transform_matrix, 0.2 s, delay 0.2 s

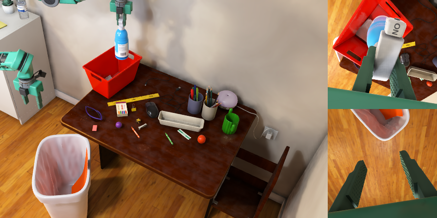R 410 -228 1045, 0 0 -100, 99 17 0, 59. L 442 428 1133, 0 0 -100, 94 34 0, 23. Base. Camera 1394 -973 2184, -30 64 -70, 87 48 7
right matrix: -0.171 0.985 -0.003 0.410 0.985 0.171 0.000 -0.228 0.000 -0.003 -1.000 1.045; gripper: 0.059
left matrix: -0.338 0.941 0.002 0.442 0.941 0.338 -0.001 0.428 -0.002 0.001 -1.000 1.133; gripper: 0.023
base: 0.000 0.000 0.000

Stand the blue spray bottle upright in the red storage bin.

right matrix: -0.173 0.985 -0.004 0.410 0.985 0.173 0.000 -0.228 0.001 -0.004 -1.000 1.045
left matrix: -0.339 0.941 -0.001 0.442 0.941 0.339 -0.002 0.427 -0.001 -0.001 -1.000 1.058; gripper: 0.000
